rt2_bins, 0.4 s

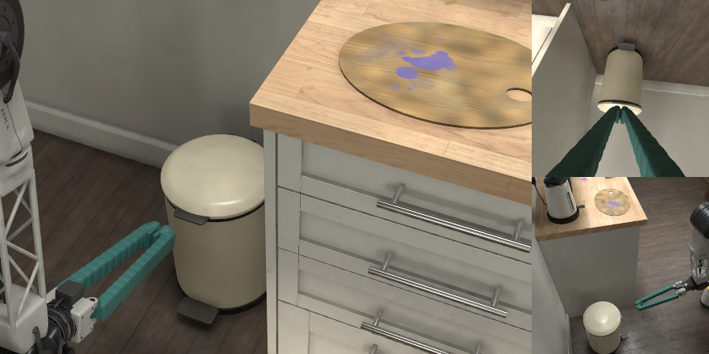R 649 722 419, 66 66 -36, -70 71 1, 0. Camera 510 -252 1564, 24 65 -72, 93 -36 -1

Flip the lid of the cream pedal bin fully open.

0 130 131 124 128 126 128 254
